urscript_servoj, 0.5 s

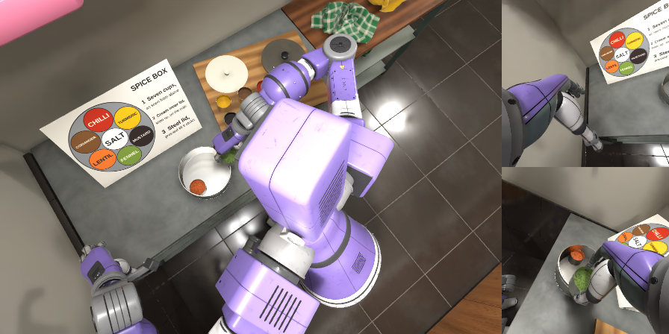R joints 104 66 -88 139 -106 49 -159, 351 -88 140, -13 9 -99, 55 83 0, 35, tips 15 12 124, 15 79 126, 6 45 63, -10 43 56. L joints 48 84 15 134 84 -92 42, 391 317 325, 0 0 -100, -100 0 0, 96, tips 15 12 123, 21 -106 124, 4 -106 125, -13 -107 122. Torso joints 406. Base. Camera 180 131 1060, 9 -24 -97, -84 -54 5
servoj([1.8172, 1.1521, -1.5413, 2.4203, -1.8493, 0.8597, -2.7750]) # right
rq_move(163) # right
set_thumb([0.015, 0.012, 0.124]) # right
set_index([0.015, 0.079, 0.126]) # right
set_middle([0.006, 0.045, 0.063]) # right
set_ring([-0.010, 0.043, 0.056]) # right
servoj([0.8343, 1.4629, 0.2594, 2.3391, 1.4651, -1.6109, 0.7358]) # left
rq_move(0) # left
set_thumb([0.015, 0.012, 0.123]) # left
set_index([0.021, -0.106, 0.124]) # left
set_middle([0.004, -0.106, 0.125]) # left
set_ring([-0.013, -0.107, 0.122]) # left
set_torso([0.406])
set_base([0.000, 0.000, 0.0000])

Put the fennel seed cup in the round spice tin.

servoj([1.8347, 0.8464, -1.5569, 2.3012, -1.8372, 0.8912, -2.8007]) # right
rq_move(203) # right
set_thumb([0.016, 0.024, 0.124]) # right
set_index([0.016, 0.068, 0.124]) # right
servoj([0.8307, 1.4554, 0.2617, 2.3398, 1.4605, -1.6150, 0.7343]) # left
set_torso([0.407])
set_base([0.000, 0.000, -0.0001])
